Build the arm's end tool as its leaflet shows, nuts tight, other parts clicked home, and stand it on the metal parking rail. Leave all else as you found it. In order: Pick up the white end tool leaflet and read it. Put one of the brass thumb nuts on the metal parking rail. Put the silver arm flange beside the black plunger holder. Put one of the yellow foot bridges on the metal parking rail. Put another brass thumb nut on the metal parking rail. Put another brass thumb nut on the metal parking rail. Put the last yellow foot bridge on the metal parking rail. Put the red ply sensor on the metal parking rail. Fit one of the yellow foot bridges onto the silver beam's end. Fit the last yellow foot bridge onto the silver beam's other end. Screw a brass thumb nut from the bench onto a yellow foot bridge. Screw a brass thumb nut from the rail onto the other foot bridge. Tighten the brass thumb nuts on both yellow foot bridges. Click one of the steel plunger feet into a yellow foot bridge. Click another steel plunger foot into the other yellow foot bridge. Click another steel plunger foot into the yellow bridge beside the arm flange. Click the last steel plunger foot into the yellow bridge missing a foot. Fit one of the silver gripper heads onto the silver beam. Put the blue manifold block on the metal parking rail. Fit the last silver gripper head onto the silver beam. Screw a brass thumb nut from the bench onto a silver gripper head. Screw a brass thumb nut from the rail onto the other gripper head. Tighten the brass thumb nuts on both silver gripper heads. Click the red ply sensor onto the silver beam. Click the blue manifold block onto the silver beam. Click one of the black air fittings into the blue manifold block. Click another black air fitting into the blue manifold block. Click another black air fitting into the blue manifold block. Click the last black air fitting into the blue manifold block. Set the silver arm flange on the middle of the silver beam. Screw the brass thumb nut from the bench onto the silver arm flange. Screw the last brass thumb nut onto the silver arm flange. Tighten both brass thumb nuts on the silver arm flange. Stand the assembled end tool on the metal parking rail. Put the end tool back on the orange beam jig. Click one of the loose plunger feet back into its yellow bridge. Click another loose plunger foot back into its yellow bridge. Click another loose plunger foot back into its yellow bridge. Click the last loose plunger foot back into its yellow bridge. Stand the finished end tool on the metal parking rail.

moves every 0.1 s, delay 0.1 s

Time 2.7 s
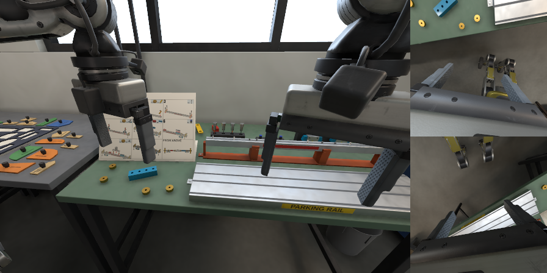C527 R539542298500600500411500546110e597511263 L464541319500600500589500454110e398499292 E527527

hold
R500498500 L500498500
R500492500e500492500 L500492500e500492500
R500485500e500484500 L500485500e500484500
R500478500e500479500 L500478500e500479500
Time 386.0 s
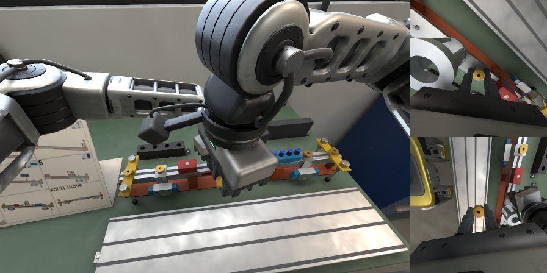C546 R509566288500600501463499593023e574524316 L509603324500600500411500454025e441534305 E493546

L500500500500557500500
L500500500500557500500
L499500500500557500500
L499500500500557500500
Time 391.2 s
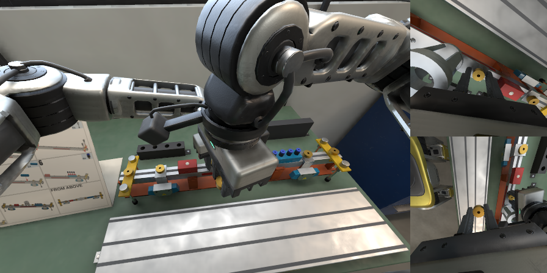C546 R509566288500600501463499593023e574524316 L509604324500600500413500451033e440534305 E493546

L500500500500443500500
L500500500500447501500
L500500500500466501500
L500500500500487500500
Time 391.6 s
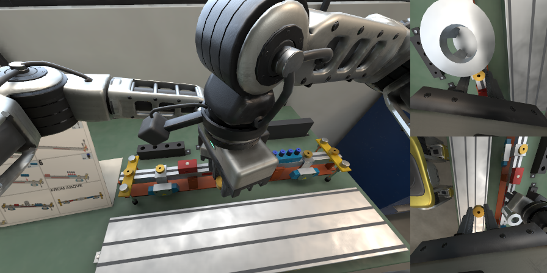C546 R509566288500600501463499593023e574524316 L509604324500600500472500404033e441534305 E493546

hold
hold
L500500500500501500467
hold
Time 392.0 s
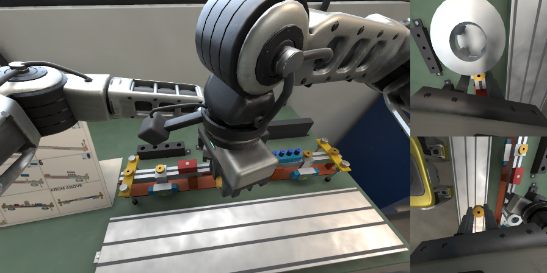C546 R509566288500600501463499593023e574524316 L509604324500600500477500403033e441534305 E493546

hold
hold
L500500500500504500500
L500500500500523500500
L500500500500544500500
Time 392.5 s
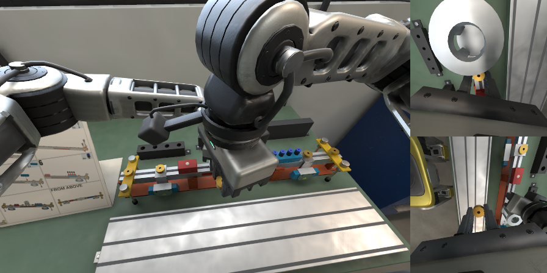C546 R509566288500600501463499593023e574524316 L509604324500600500475500403025e441534305 E493546

L500500500500555500500
L500500500500557500500
L500500500500557500500
L500500500500557500500
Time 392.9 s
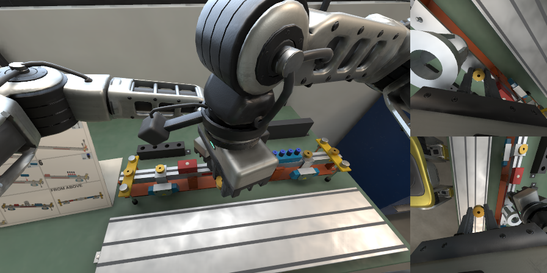C546 R509566288500600501463499593023e574524316 L509604324500600500417500445025e440534305 E493546

L500500500500557500500
L500500500500557500500
L499500500500557500500
L499500500500557500500
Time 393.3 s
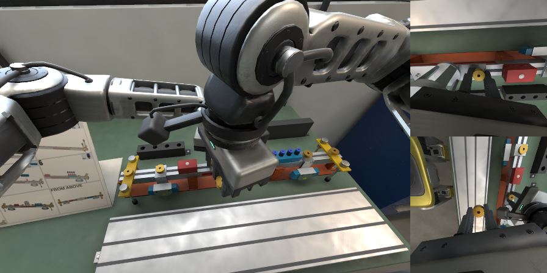C546 R509566288500600501463499593023e574524316 L509604324500600500403500525025e441535305 E493546

L499500500500557500500e500497500
L499500500500557500500
L499500500500557500500
L499500500500558500500
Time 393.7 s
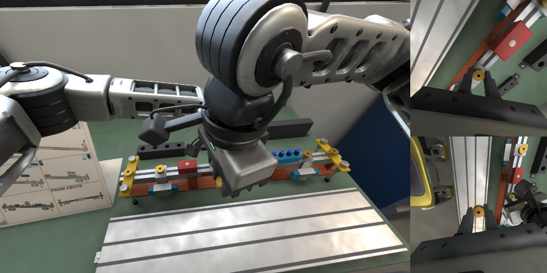C546 R509566288500600501463499593023e574524316 L509604324500600500454500589025e441534305 E493546

L499500500500558500500
L499500501500557500500
L499500501500557500500
L499500501500557500500
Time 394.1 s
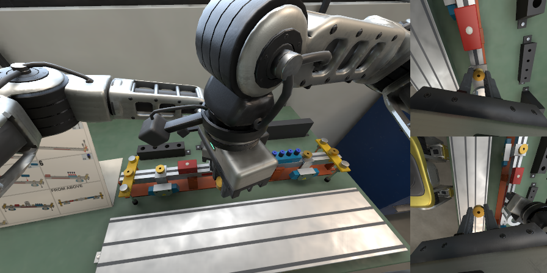C546 R509566288500600501463499593023e574524316 L509604324500600500537500593025e441535305 E493546

L499500501500557500500
L499500501500557500500
L499500501500557500500
L499500501500557500500
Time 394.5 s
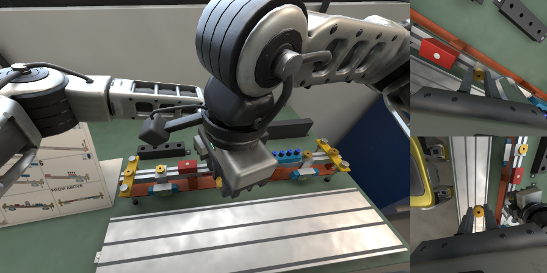C546 R509566288500600501463499593023e574524316 L509604323500600500594500534025e441535305 E493546

L499500501500557500500
L500500501500557500500
L500500501500557500500
L500500501500553500500
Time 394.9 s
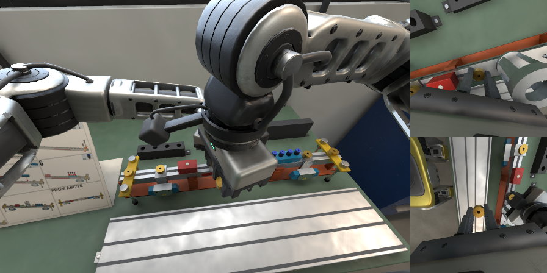C546 R509566288500600501463499593023e574524316 L509604323500600500588500453025e441535305 E493546

L500500501500534500500
hold
hold
hold
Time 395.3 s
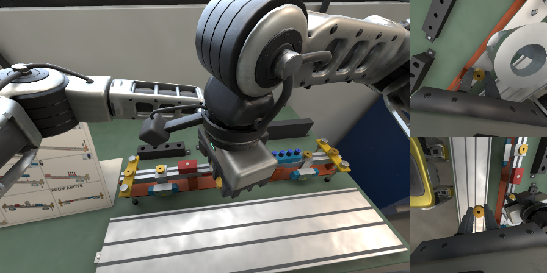C546 R509566288500600501463499593023e574524316 L509604324500600500554500416025e441535305 E493546

L500500501500500500514
L500500501500500500508
hold
hold
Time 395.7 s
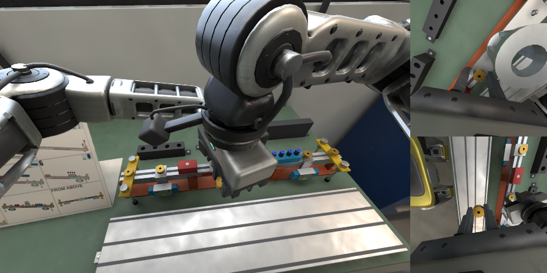C546 R509566288500600501463499593023e574524316 L509604324500600500553500415033e441535305 E493546

L500500499500487500500
L500500500500464500500
L500500500500448500500
L500500500500443500500
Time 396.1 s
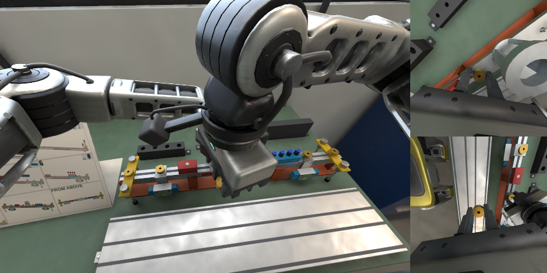C546 R509566288500600501463499593023e574524316 L509604324500600500579500438033e441535305 E493546

L500501500500442500500e500497500
L500501500500442500500
L500500500500442500500
L500500500500442500500
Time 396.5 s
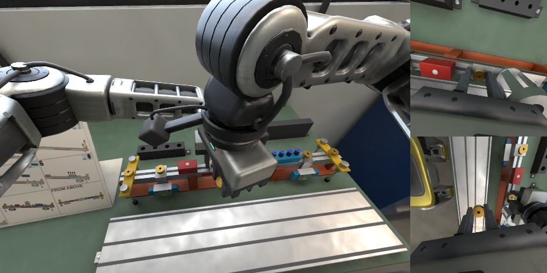C546 R509566288500600501463499593023e574524316 L509604324500600500598500519033e441535305 E493546

L500500500500442500500
L500500500500442500500
L500500500500442500500
L500500500501442500500
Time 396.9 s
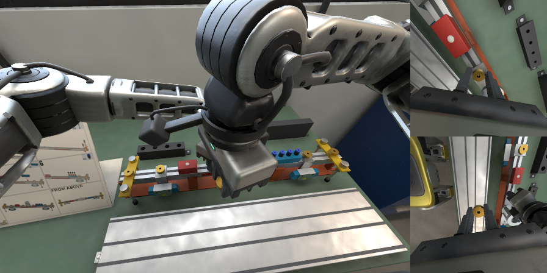C546 R509567288500600501463499593023e574524316 L509604324500600500550500586033e441535305 E493546

L500500500501442500500
L500500500500442500500
L500500500500443500500
L500500500500443500500
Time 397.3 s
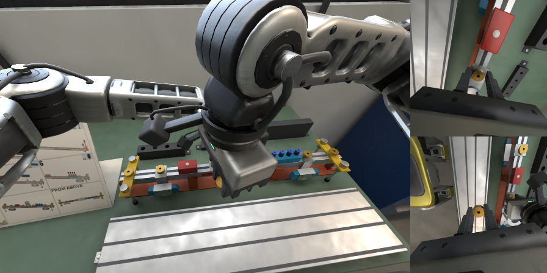C546 R509566288500600501463499593023e574524316 L509604324500600500468500595033e441535305 E493546

L500500500500442500500
L500500500500442500500e500498500
L500500500500442500500
L500500500500442500500
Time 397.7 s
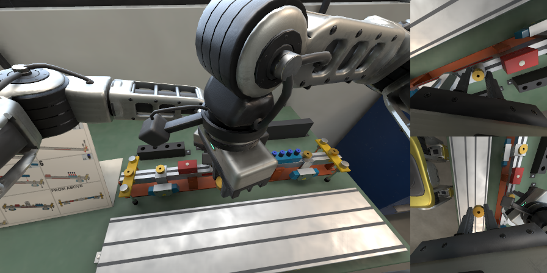C546 R509567288500600501463499593023e574524316 L509605324500600500408500538033e441535305 E493546

L500500500500442500500
L500500500500442500500
L500500500500442500500
L500500500500442500500e500498500
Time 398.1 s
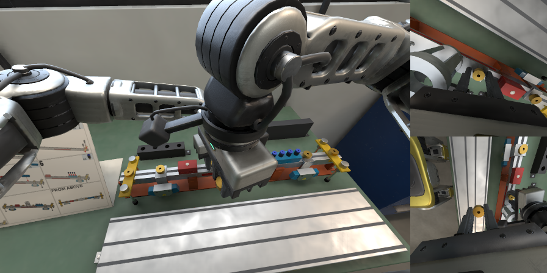C546 R509567288500600501463499593023e574524316 L509605324500600500411500455033e441535305 E493546

L500500500500443500500
L500500500500443500500
L500500500500455500500
L500500500500477500500
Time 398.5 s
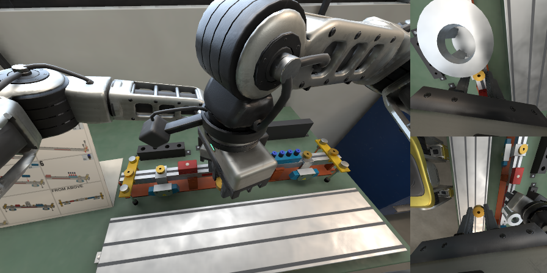C546 R509567288500600501463499593023e574524316 L509605324500600500473500404033e441535305 E493546

hold
hold
L500500500500500500467
hold
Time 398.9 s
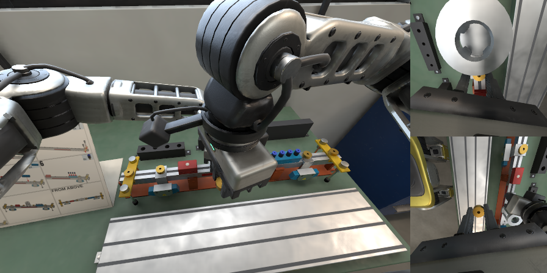C546 R509567288500600501463499593023e574524316 L509605324500600500484500401030e441535305 E493546

hold
hold
L500500500500504500500
L500500500500523500500
L500500500500542500500
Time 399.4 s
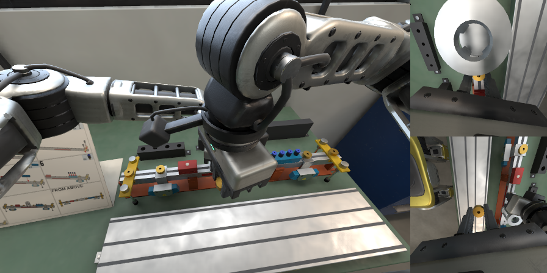C546 R509567288500600501463499593023e574524316 L509605324500600500483500402025e440535305 E493546

L500500500500552500500
L500500500500554500500
L500500500500554500500
L500500500500554500500
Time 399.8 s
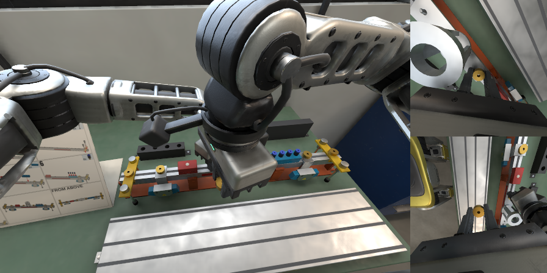C546 R509567288500600501463499593023e574524316 L509605324500600500423500436025e440535305 E493546

L500500500500554500500
L500500500500554500500
L500500500500554500500
L499500500500554500500
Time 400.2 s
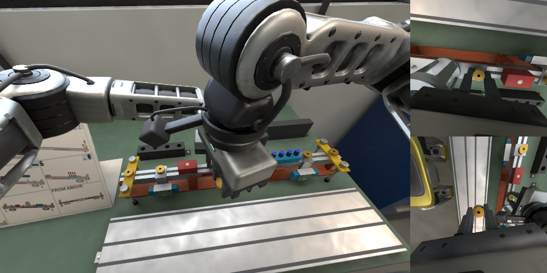C546 R509567288500600501463499593023e574524316 L509605324500600500400500510025e441535305 E493546

L499500500500554500500
L499500500500554500500
L499500500500554500500
L499500500500554500500
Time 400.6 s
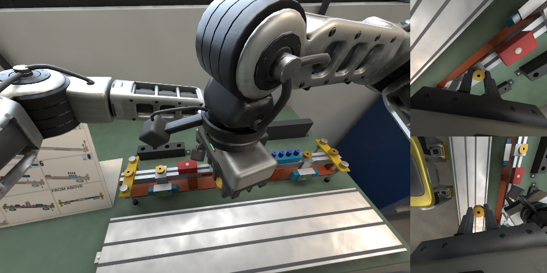C546 R509567288500600501463499593023e574524316 L509605324500600500438500578025e441535305 E493546

L499501500500554500500
L499501500500554500500
L499501500500554500500
L499501501500554500500
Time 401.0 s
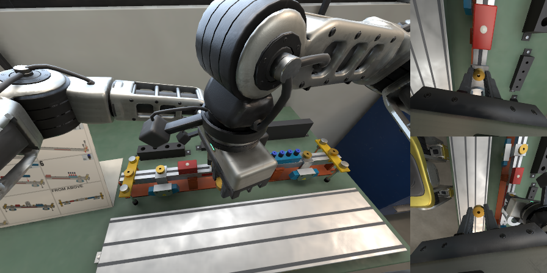C546 R509567288500600501463499593023e574524316 L509605324500600500512500599025e441535305 E493546

L499501501500554500500
L500501501500553500500
L500501500500549500500
L500501500500544500500
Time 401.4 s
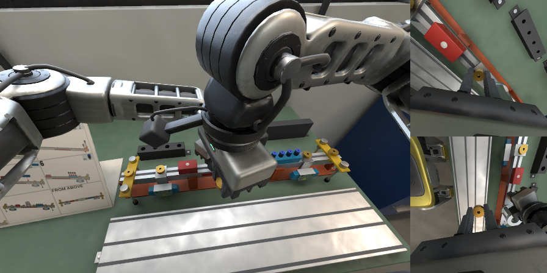C546 R509567288500600501463499593023e574524316 L509605324500600500579500562023e441535305 E493546

L500501500500542500500
L500501500500542500500
L500501500500543500500
L500501500500542500500
